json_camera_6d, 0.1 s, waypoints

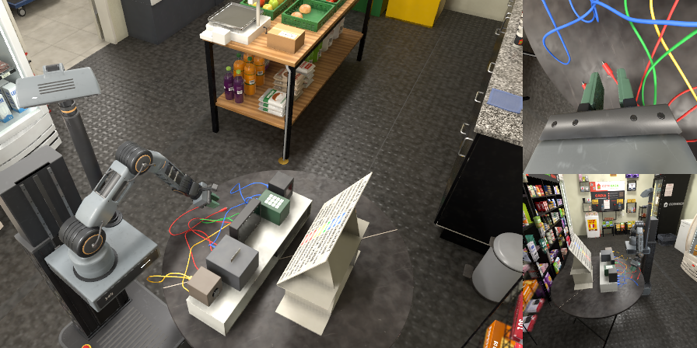R -206 124 1900, 66 43 62, 6 79 -61, 24. Base. Camera 1535, 1 -70 -72
{"arm": {"position": [-0.206, 0.124, 1.900], "rotation": [0.751, -0.433, -0.498, 0.057, 0.794, -0.605], "gripper": 0.024}, "base": [0.000, 0.000, 0.000]}

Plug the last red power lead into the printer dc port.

{"arm": {"position": [-0.193, 0.123, 1.913], "rotation": [0.656, -0.590, -0.471, 0.234, 0.752, -0.616], "gripper": 0.024}, "base": [0.000, 0.000, 0.000]}
